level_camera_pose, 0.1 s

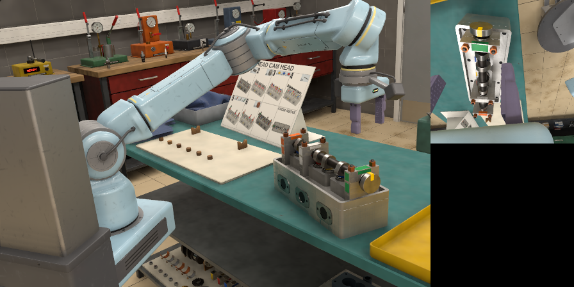R 258 274 851, 0 100 0, -78 0 -63, 72. Base. Camera 535, -3 32 95, 100 9 0
R564569463500600500422500437072 B500500500

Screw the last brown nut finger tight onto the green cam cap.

R566564459500600500424500435072
